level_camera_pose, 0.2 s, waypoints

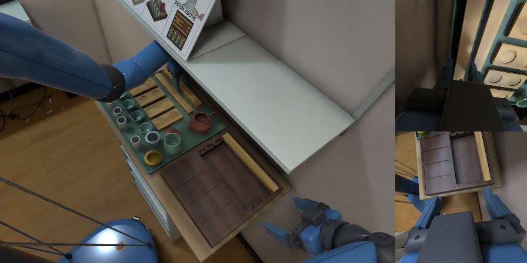R 241 614 181, -38 76 52, 80 0 59, 94. L -28 736 730, 0 100 0, -80 0 -59, 36. Base. Camera 778, 4 83 56, 100 -5 0
R560654295462576552580500559094 L493684433500600500420500441036 B500500500

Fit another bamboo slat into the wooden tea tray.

R560653295 L493685433501600500420501441031
